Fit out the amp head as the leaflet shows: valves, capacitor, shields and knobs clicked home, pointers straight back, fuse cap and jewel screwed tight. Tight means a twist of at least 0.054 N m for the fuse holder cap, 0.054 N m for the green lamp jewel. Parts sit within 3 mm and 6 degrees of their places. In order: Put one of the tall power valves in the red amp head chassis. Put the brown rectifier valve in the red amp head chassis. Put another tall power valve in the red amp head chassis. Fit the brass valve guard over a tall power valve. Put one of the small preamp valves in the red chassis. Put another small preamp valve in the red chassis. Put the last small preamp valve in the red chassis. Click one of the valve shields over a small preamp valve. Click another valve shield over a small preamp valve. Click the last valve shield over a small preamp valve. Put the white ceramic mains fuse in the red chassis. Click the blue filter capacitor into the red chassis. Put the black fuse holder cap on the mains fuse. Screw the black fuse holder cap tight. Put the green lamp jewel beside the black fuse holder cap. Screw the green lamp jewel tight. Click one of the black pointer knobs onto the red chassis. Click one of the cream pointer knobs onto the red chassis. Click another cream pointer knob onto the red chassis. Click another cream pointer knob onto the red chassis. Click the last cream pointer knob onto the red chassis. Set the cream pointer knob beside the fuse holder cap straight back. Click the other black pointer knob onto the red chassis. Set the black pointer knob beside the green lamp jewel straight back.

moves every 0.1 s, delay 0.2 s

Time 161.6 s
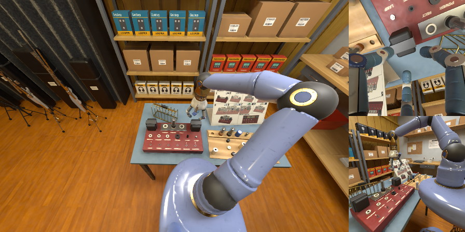C552 R536642361499600500440499580051t500467646i529516647m471517647e578550298 E500552

R554504494e520506480
R553507494500499499500e519508482
R553512495500499499500e520511485
R550518495500499499500
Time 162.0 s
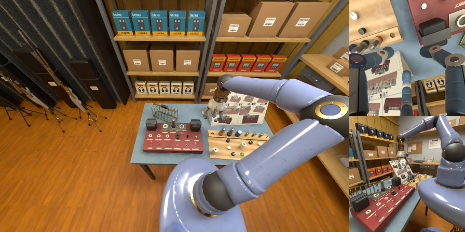C552 R559643359499600500438499578051t500467646i529516647m471517647e588552288 E500552

R542526496500499499500
R532531497500499499500
R519530498
R509524499
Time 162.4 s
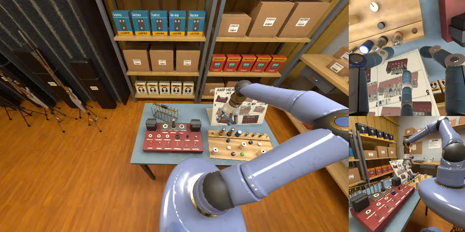C552 R580651357499600500437499577051t500467646i529516647m471517647e596558283 E500552

R502514500e505508504
hold
hold
hold
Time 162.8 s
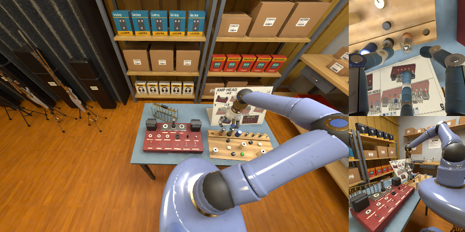C552 R586661356500600500436500577051t500467646i529516647m471517647e600563284 E500552

R500500500
hold
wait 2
R500509500500499500500
R500518500
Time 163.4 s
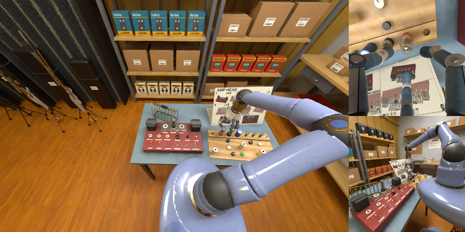C552 R586662356500600500436500577051t500467646i529516647m471517647e600563284 E500552

R500525500499500500500
R500528500
R500527500
R500524500e506513507
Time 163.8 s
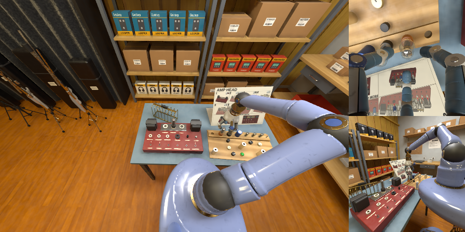C552 R586668356500600500436500577051t500467646i529516647m471517647e601566287 E500552

R500518499
R500513500
R499507500
hold
